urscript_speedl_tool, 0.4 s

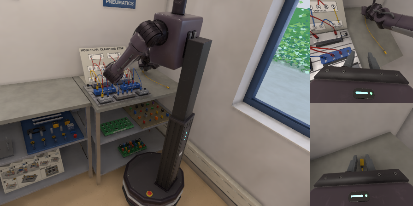R -20 736 1910, -22 58 79, 96 0 27, 25. L 0 561 1467, 2 74 67, 97 -18 16, 40. Base. Camera 1612, 7 51 86, 99 -14 0

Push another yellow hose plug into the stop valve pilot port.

speedl(in_tool([-0.020, 0.002, 0.018, 0.00, 0.00, 0.00]), a=5) # right
rq_move(198) # right
speedl(in_tool([0.059, 0.015, 0.039, 0.09, -0.26, 0.42]), a=5) # left
rq_move(161) # left
set_base([0.000, 0.000, 0.000])
